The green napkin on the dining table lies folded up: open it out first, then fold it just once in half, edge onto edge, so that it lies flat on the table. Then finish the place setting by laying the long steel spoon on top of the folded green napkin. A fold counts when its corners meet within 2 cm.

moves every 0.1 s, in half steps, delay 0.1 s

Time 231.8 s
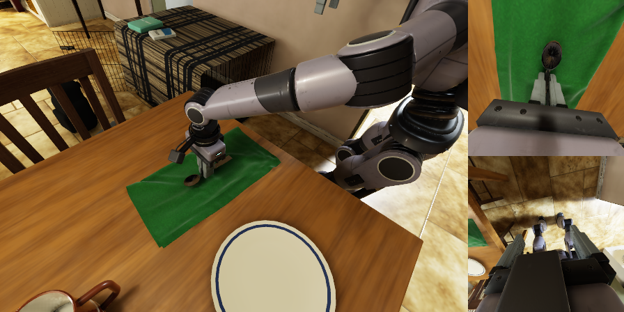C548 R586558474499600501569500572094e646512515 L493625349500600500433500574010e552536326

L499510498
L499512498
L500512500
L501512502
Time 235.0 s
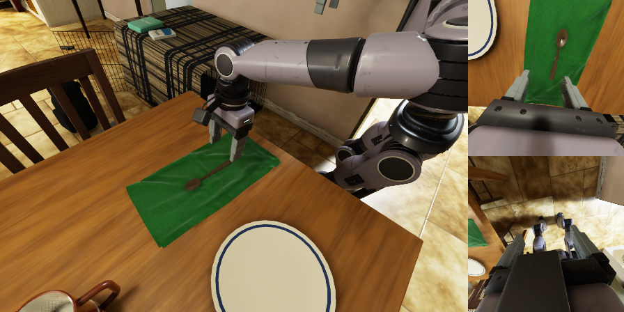C548 R586558474500600501569500572094e646512514 L506599348494600495433500574064e566526312

L558440498493500506500e548490472
L541456499497500505500
L523478500
hold
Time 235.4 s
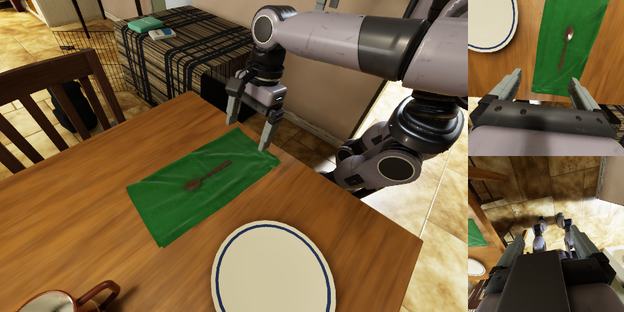C548 R586558474499600501569500572094e646512514 L517587348488599491434499575094e577523306

L500502500499500498500
hold
L500500500
hold
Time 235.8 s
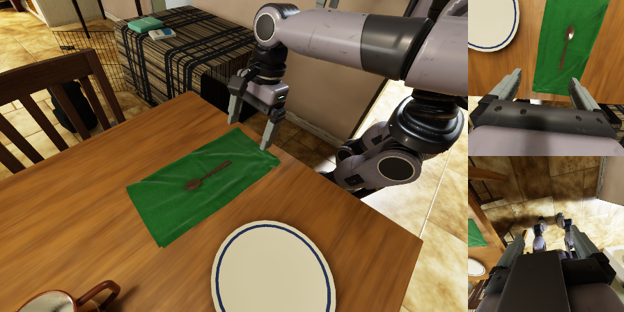C548 R586558474499600501569500572094e646512515 L517587348489599490434500575094e577523305

hold
hold
hold
hold
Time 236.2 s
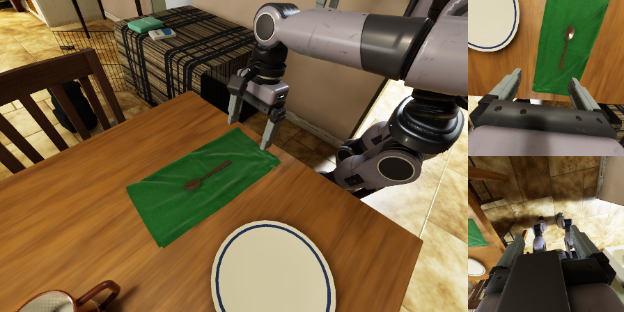C548 R586558474499600501569500572094e646512515 L517587348489599490434500575094e577523305

hold
hold
hold
hold
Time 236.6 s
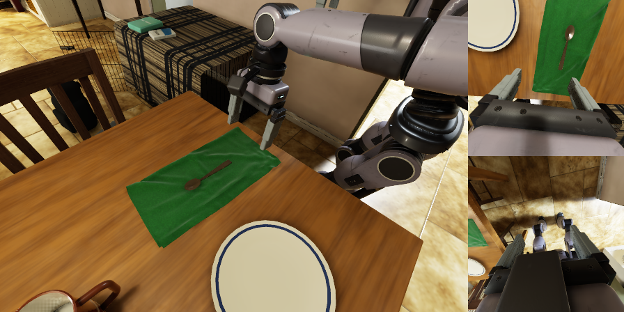C548 R586558474499600501569500572094e646512515 L517587348489599490434500575094e577523305

done
